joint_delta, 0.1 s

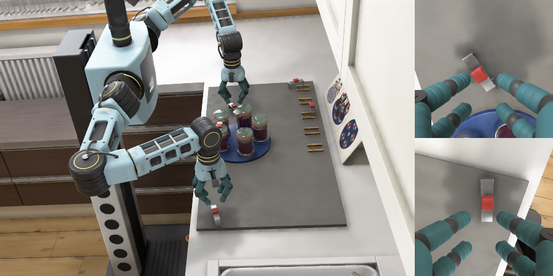R joints 117 102 -118 131 -95 92 16, 328 -384 82, 0 0 -100, -97 -24 -1, 25, tips 19 -21 131, 19 21 131, -19 21 131, -19 -21 131. L joints 120 39 -124 122 -76 67 67, 383 125 85, -1 0 -100, 99 -11 -1, 26, tips 18 21 131, 19 -21 131, -19 -21 131, -19 21 131. Torso joints 730. Base. Camera 456 -1433 1064, -10 80 -59, 99 5 -9

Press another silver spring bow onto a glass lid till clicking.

R500500500500500500500501t500500500i500500500m500500500r500501500 L502492495495504494609500t500500500i500500500m500500500r500500500 B500500500
